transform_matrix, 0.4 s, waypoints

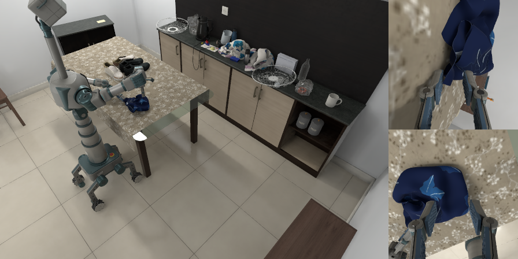R 500 -130 936, 0 0 -100, -50 -86 0, 50. L 423 99 788, 22 -88 -43, 12 -41 90, 30. Base. Camera -393 -1645 2235, 49 50 -71, 71 -70 0
right matrix: 0.863 -0.505 0.000 0.500 -0.505 -0.863 -0.003 -0.130 0.002 0.002 -1.000 0.936; gripper: 0.050
left matrix: 0.968 0.115 0.225 0.423 0.253 -0.412 -0.875 0.099 -0.008 0.904 -0.428 0.788; gripper: 0.030
base: 0.000 0.000 0.000

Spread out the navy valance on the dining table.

right matrix: 0.863 -0.505 0.000 0.500 -0.505 -0.863 -0.003 -0.130 0.002 0.003 -1.000 0.936
left matrix: 0.968 0.113 0.226 0.423 0.253 -0.404 -0.879 0.099 -0.008 0.908 -0.420 0.787; gripper: 0.000
